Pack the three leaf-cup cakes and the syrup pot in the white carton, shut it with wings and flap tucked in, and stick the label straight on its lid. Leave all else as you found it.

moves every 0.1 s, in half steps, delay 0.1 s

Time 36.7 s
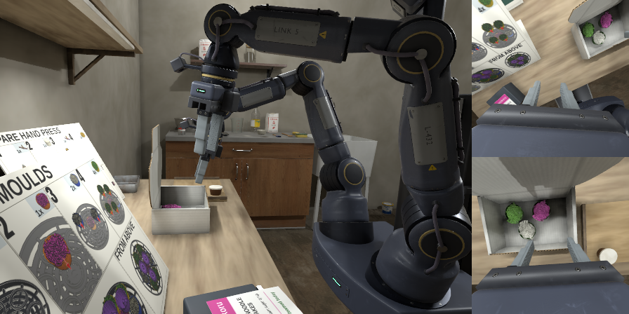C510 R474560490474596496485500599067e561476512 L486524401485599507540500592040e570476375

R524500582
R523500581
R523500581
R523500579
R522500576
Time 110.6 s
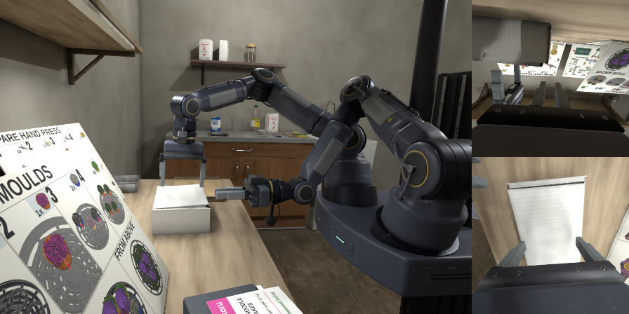C510 R463561471497600499402497481103e523482520 L489558444401502483517500401019e588491467

R501506498
R502516496
R503520497
R503520497
R503518499
R503514499
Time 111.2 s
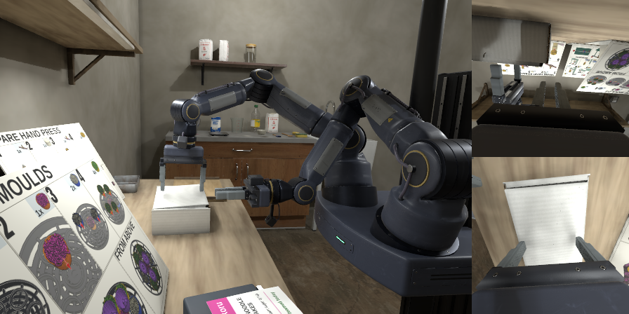C510 R463565470497600499402497481103e521484520 L489558444401502483517500401019e588491467

R503510499
R502510501
R500508500
R500506500
R501504498
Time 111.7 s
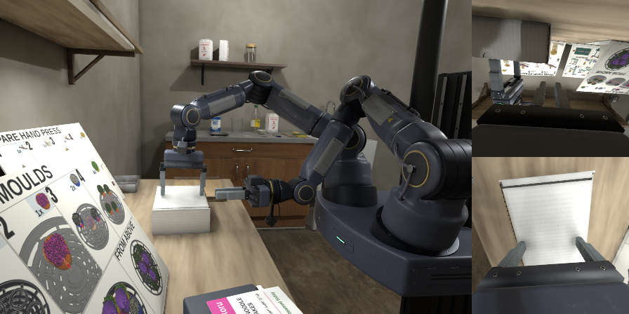C510 R463568470497600499402497482103e521485520 L489558444401502483517500401019e588491467

hold
hold
hold
R501494498 L502498494502500496506
R501488498 L504494491505500493500
R501478498 L504490486506498490500
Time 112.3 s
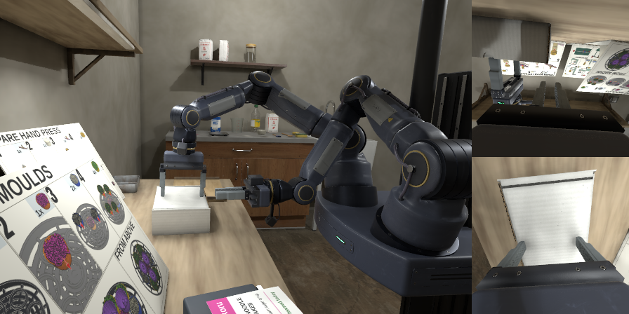C510 R463568471497600499402497482103e521485520 L489558443402504483517501401019e588489466

R502472496 L505488483509496484500
R503466499 L506484476512494481500
R502462501 L507482473516494478500
R502460505499500502500 L507480473516494476500
R501460507500500504500 L507482473517494475500
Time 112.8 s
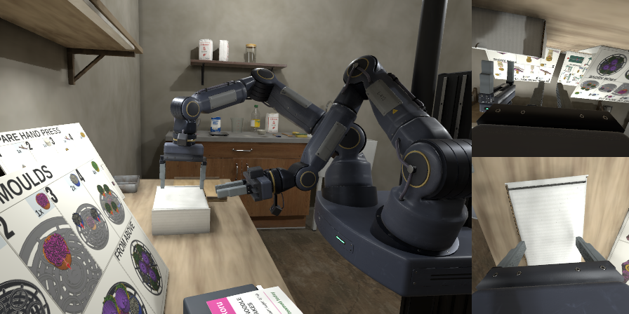C510 R463560471497600498402496481103e523481520 L490554438404521480522508403025e587473455

R505464513500500504500 L509482473517494475500
R508466518500500506500 L509480473515494474500
R507472525499500508500 L507478473514494476500
R506474528499500508500 L507480473516494476500
R504480532499500508500e527488529 L507480473516494476500
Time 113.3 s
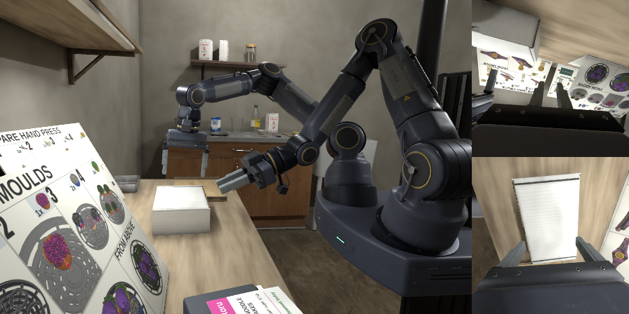C510 R464552476491600498402491481103e530475524 L492549432413544480529516406025e587457437

R506484533498500510500 L511480474514494476500
R505486535498500510500 L511480474515494474500
R506484533498500510500 L510480476517494475500
R505484535498500510500 L508480475516494476500
R505482535498500510500 L510482476514494476500
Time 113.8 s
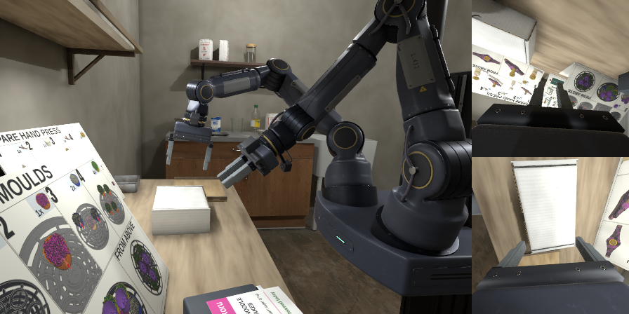C510 R464548485482598496403482482103e538471531 L494545425426565484539522410025e586447417

R507484535498500510500 L511480474514494476500
R507486535498500510500 L511480474514494476500
R507486531500500511500 L511482479514496478500
R506486526499500508500 L509484484513496479500
R506488522500500506500 L508486486511496483500
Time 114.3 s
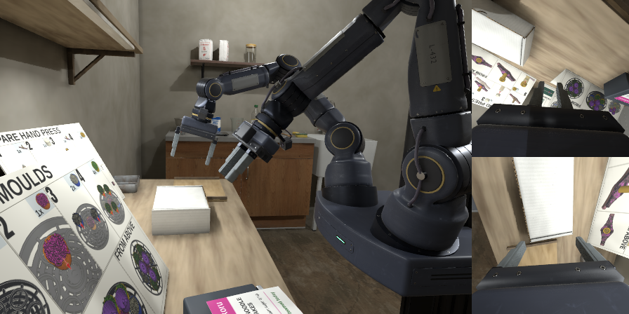C510 R465545494474596495405473482103e547467535 L496540420442581490548524416025e582443393

R505490519500500506500 L507488488510496487500
R504492512 L506490490506498490500
R502494512499500502500 L506492492505498493500
R502496505499500502500 L503496497502500496500
L503498499501500498500
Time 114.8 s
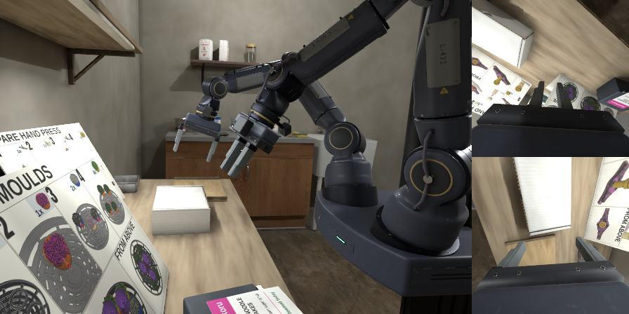C510 R466543498470595494406470482103e551466536 L497538417450586494552525419025e582443386

hold
hold
B499499500
B493494500
L503498499 B482485500
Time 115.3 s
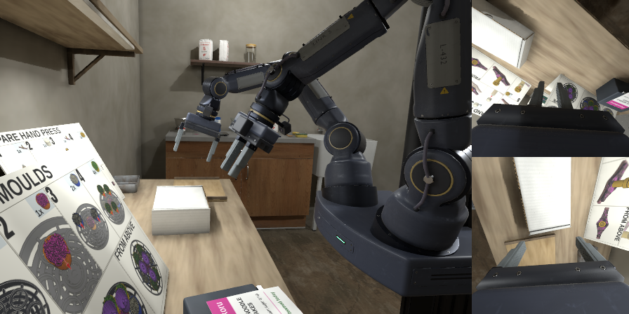C510 R466543498470595494407469482103e552466537 L497538418451587495552525419025e583443387

B470476501
B461468501
B456464501
R501500503 B457465500
B462469500
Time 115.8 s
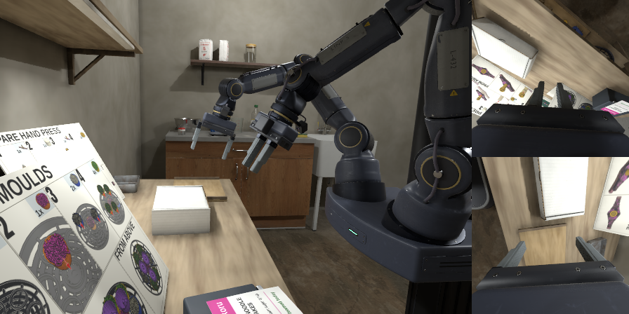C510 R482543515469595494407469482103e569466555 L514537434450587494553525419025e600443405

B472477501
B485487501
hold
hold
hold
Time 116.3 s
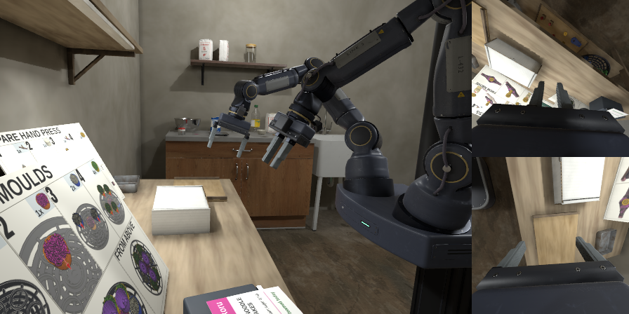C510 R491543523470595493407469482103e575466562 L522538443451587494553525419025e607443412

hold
hold
hold
hold
hold
L501500498
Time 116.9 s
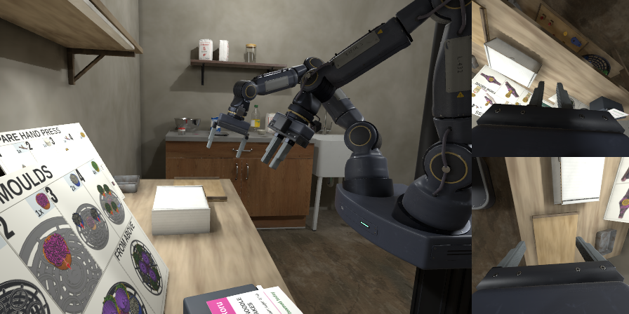C510 R491543523470595493407469482103e575466562 L522538443451587494553525419025e607443412

L499506497504500502500
L496512494506500500500
L491518490509498499500
L488526488513498501500
L485532485516496502500
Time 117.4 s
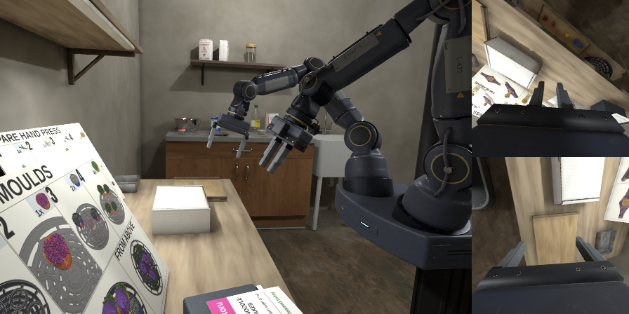C510 R491543523470595493407469482103e575466562 L520542441450587499553530421025e605444411

L484534480519496501500
L481536477523494503500
L481538473524494506500
L481538468525492508500
L479538463528488510500
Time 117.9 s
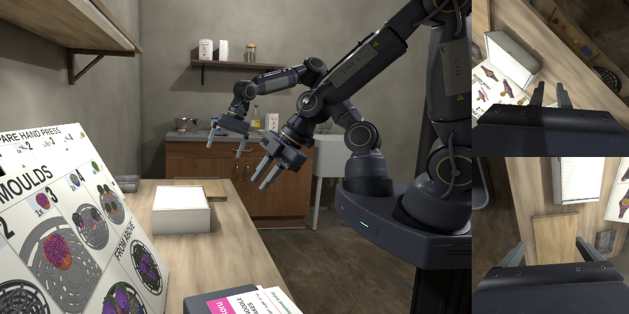C510 R491543523470595493407469482103e575466562 L515551435447584513556546431025e597446407

L480536455530486512500
L482532449531482515500
L485528442530480517500
L486522434529478519500
L489518422528474522500e475528446
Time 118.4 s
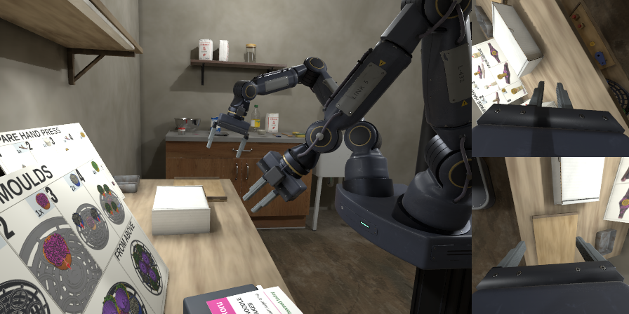C510 R491543523470595493407469482103e576466562 L510560421433570524557569456025e589452396

L494512415524470525500e478530443
L500508407522468526500
L508502404519468527500e490532442
L514498398516466528500e498532438
L522494396513464527500e501532440
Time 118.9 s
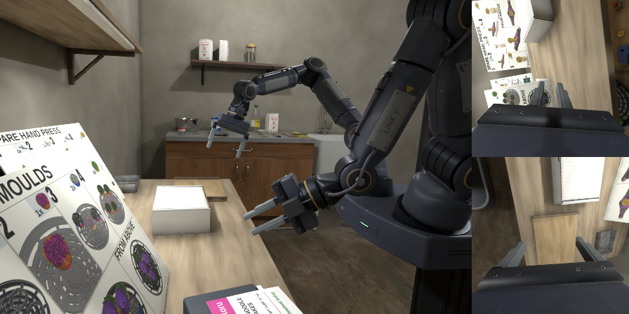C510 R491543523470595493407469482103e576466562 L510562397413548513547587486025e586460380

L530492396509462525500e504530443
L537490396506462526500e510530446
L543488401504464526500e513530449
L548486405502466522500e517526453
L548484416499468519500e517522459
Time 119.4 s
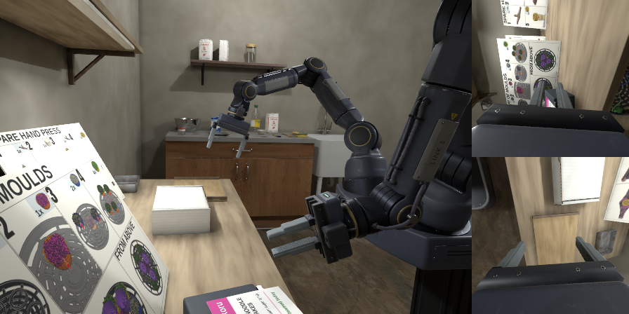C510 R491543523470595494407469482103e576466562 L520559371405528486528596503025e590467367

L549486425498470516500
L545488439498474514500e515520469
L541488448496478514500
L537488457495480511500e516516476
L529492471497486507500
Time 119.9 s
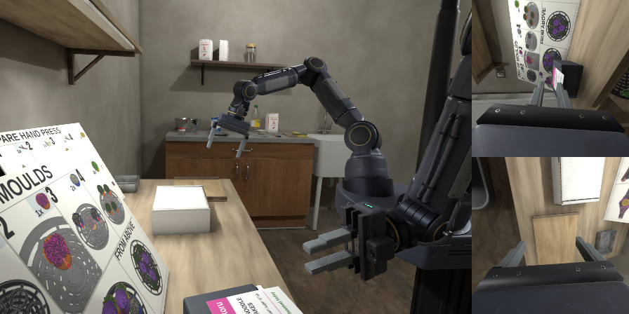C510 R491543523470595494407469482103e575466562 L531556355408516464515599505025e594471359

L518494482498492504500
L508496490499496502500
hold
hold
hold
hold
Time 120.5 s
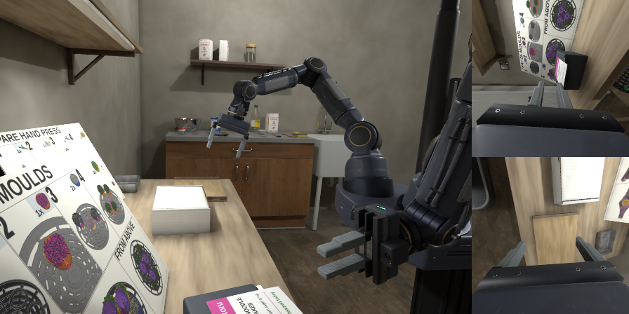C510 R491543523470595494407469482103e575466562 L533555353409514460513599505025e595472358

hold
L501498503
hold
L501498503
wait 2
L500506500499500502500
L494512498498502506500
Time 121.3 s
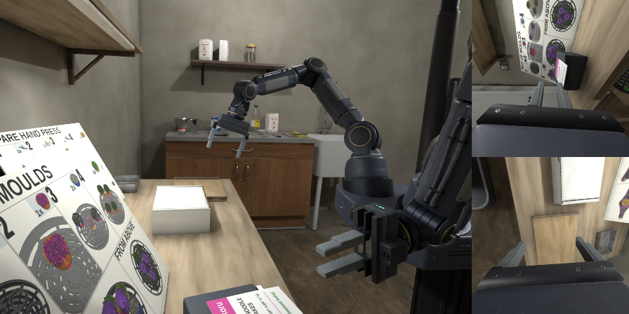C510 R491543523470595494407469482103e576466562 L533556353409514460512599505025e594472358

L490522494497502507500
L486528492496502509500
L482532490495502511500
L482532490495502511500
L482530490496500509500
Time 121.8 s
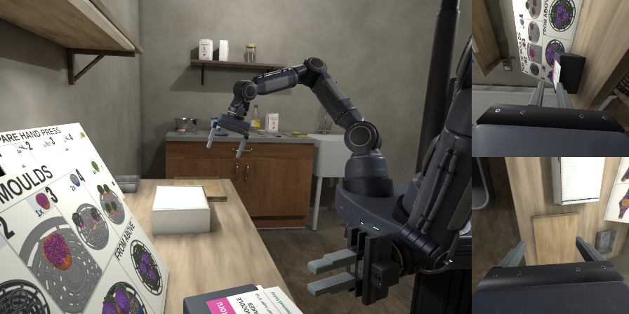C510 R491543523470595494407469482103e576466562 L529563351408505462504600502025e587485352

L479524489497500507500
L471514486498500506500
L467506486498500504500
L470500488
L474498489
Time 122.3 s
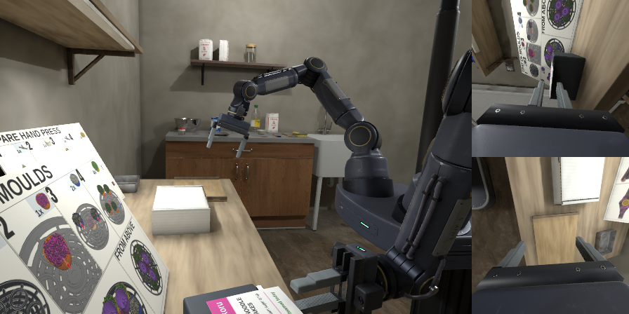C510 R491543523470595494407469482103e576466562 L521567348408500462500600500025e583492351

L482496492e503498499
L487498495
L495500496
hold
L502498501
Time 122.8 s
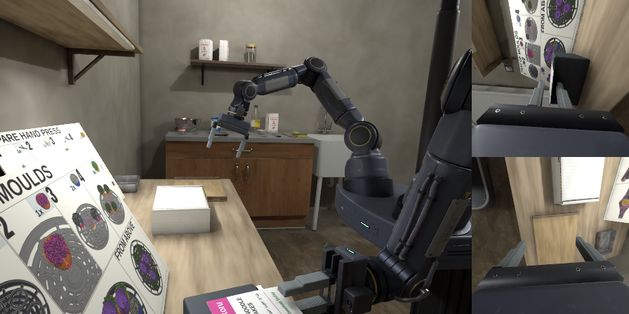C510 R491543523470595494407469482103e576466562 L518567346408500462500600500025e583491351

hold
L502498501500500500494
L502500501
L502502501
hold
L502500501500500500494
hold
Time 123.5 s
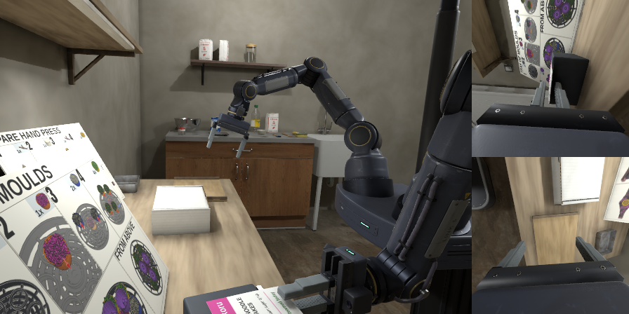C510 R491543523470595494407469482103e576466562 L518567346408500462500600500013e583492351

L502498501500500500496
hold
L502498501500500500497
hold
hold
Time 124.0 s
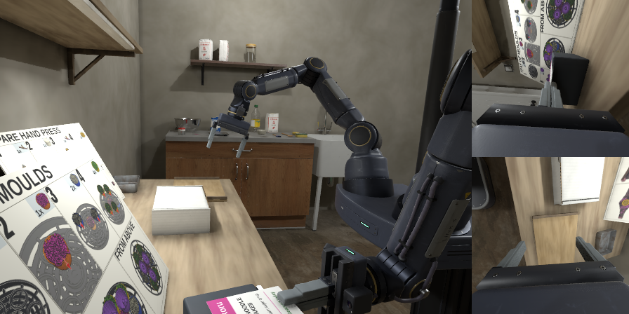C510 R491543523470595494407469482103e576466562 L518567346408500462500600500000e583492351

L504496502
L506492502
L509486504
L512482507
L511480505
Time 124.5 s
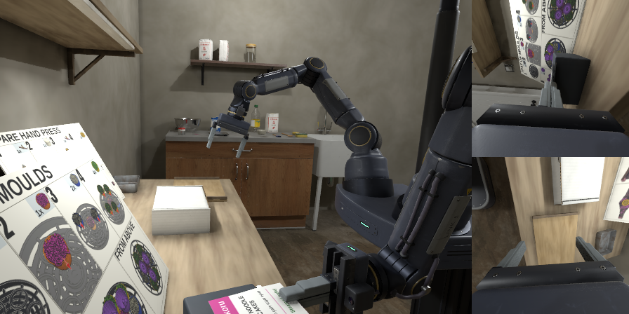C510 R491543523470595494407469482103e576466562 L519565347408501462501600500000e584489352

L509480504
L509480504
L507480503
L507484503
L506488502
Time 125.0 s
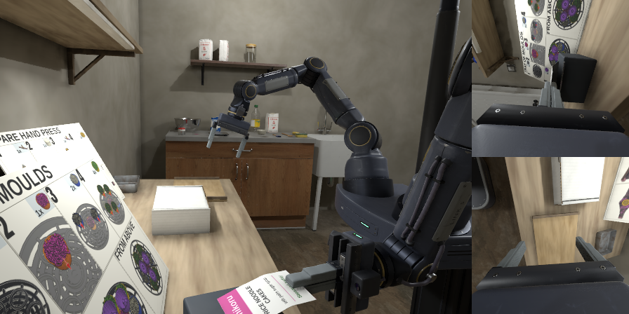C510 R491543523470595494407469482103e576466562 L521561348408501462501600500000e586485353

L504492502
hold
hold
hold
L502490505
L502480512
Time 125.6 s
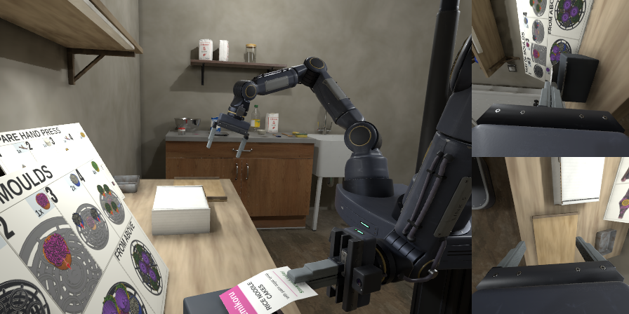C510 R491543523470595494407469482103e575466562 L521559348408501462501600500000e587484353

L500468522
L498460530
L493452543500502500500
L486454555
L479466567501502498500
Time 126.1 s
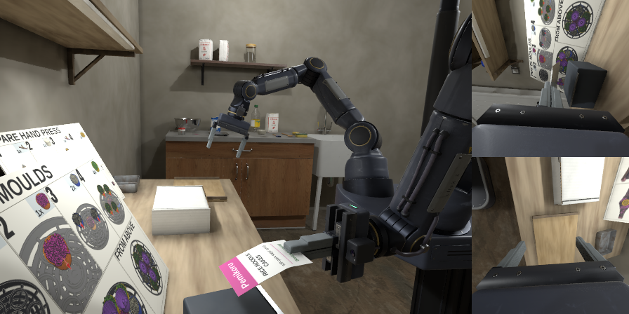C510 R491543523470595494407469482103e575466562 L520549357407501462501600500000e588475359

L474482572501504498500
L473492571501504498500
L471496575501504498500e464508520
L471498575501504498500
L472498573501504498500
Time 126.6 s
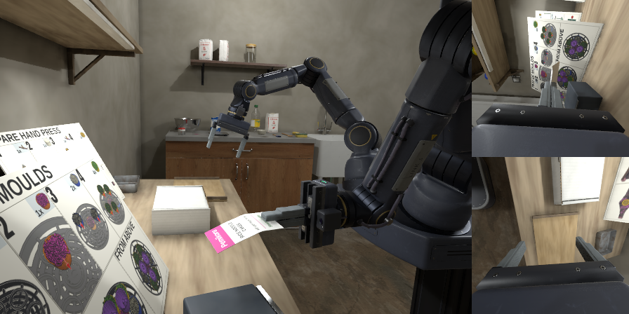C510 R491543523470595494407469482103e575466562 L512547375406503465503600501000e580475365

L471498575501504498500
L472498573502504496500e462512528
L471498575502504496500
L472498573
L470494572501504498500
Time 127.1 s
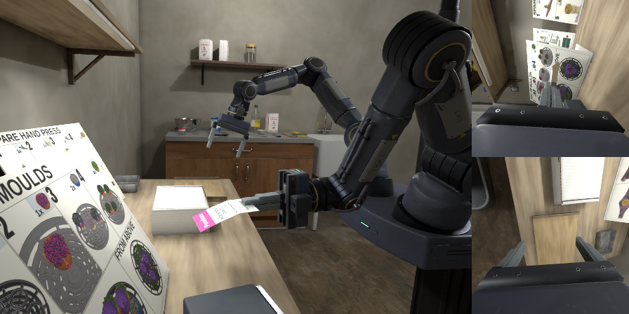C510 R491543523470595494407469482103e575466562 L504547395405505468505600502000e570477374

L470494572502504496500e470508535
L471494575502504496500
L472498577502504496500
L473498575501504498500e468514541
L472498573501504498500
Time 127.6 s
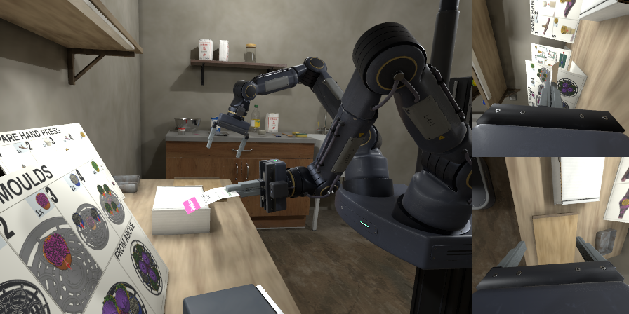C510 R491543523470595494407469482103e576466562 L496546414405509471508600502000e561480384

L473500571502504496500
L472498573502504496500e472516540
L470498572501504498500
L471498570499504497500
L474496574499504497500
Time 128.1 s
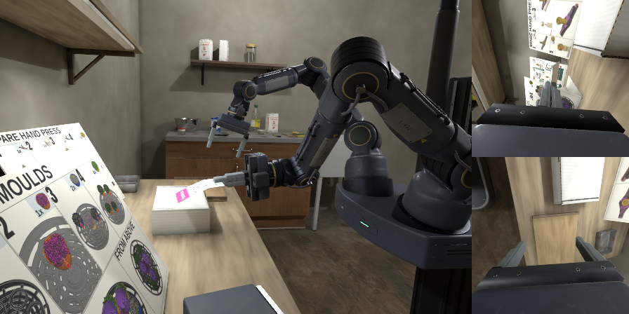C510 R491543523470595494407469482103e576465562 L487546433404511474511599502000e554483395

L476496574502504496500e480516544
L473496575502504496500
L470498572502504496500
L470500572501504498500e483522545
L473504569501504498500
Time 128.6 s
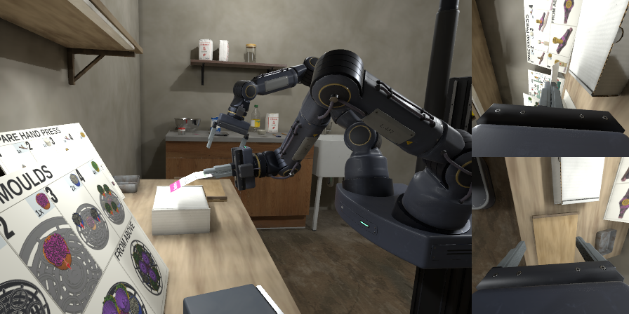C510 R491543523470595494407469482103e576465562 L479546452404514477514599503000e550487407

L475510565501504498500
L475512559501504498500
L478516547502504496500
L484516539e489528526
L489514532503504499500
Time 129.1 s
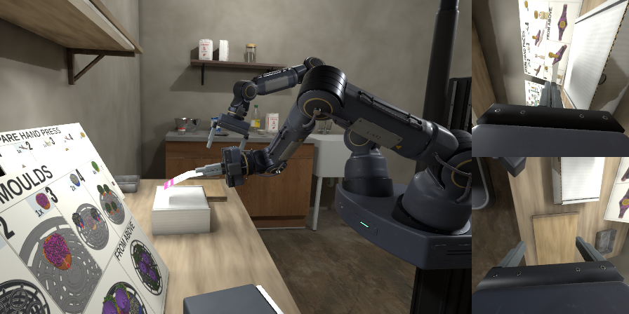C510 R491543523470595493407469482103e576466562 L473550466403517480517599503000e546494417

L491512527
L494508519500502500500
L498508516
hold
hold
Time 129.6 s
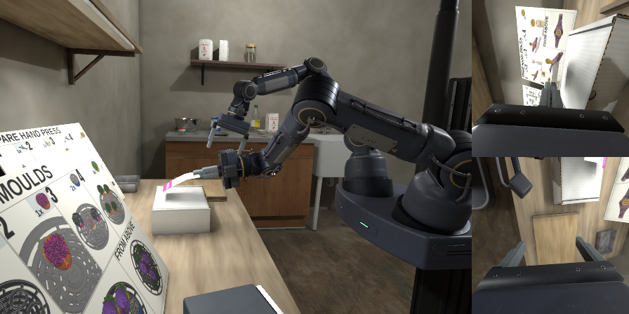C510 R491543523470595493407469482103e576466562 L471552472403517481517599503000e545497422

hold
L501498498
R501498498500500500460
R495498491500500500460 L501500498
R488498482500500500460 L501504498
R479498472500500500460 L499508497
